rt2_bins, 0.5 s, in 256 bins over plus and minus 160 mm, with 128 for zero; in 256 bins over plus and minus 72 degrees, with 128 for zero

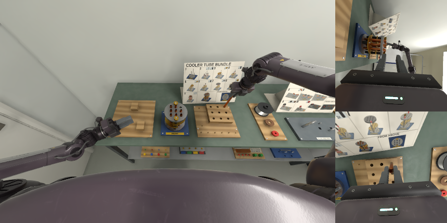R 615 -422 1016, 24 0 -97, -1 -100 0, 13. L 415 196 1051, 48 -88 0, 0 0 100, 28. Base. Head 0 56. Camera 127 0 1562, 56 0 -83, 0 -100 0

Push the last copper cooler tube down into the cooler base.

0 127 131 174 128 128 128 237 128 128 128 128 128 128 190 128 128 128 128 128
